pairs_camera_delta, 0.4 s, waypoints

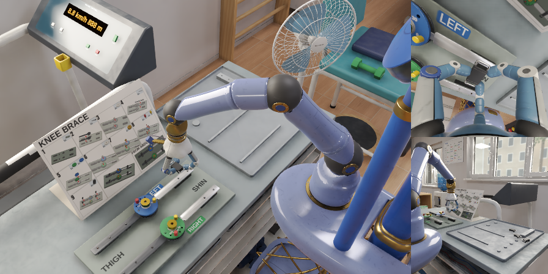R -89 103 1348, -1 70 72, 66 -53 53, 29, tips 0 -24 132, 18 11 131, -18 11 132. Base. Camera 1138, 1 -69 -72

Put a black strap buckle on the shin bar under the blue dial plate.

position x=+0 y=+6 z=+6 grip=-14 thumb thumb_x=+0 thumb_y=+6 thumb_z=-3 index index_x=+0 index_y=-4 index_z=-1 middle middle_x=+2 middle_y=-4 middle_z=-2 | base forward=+0 left=+0 turn_left=+0.0
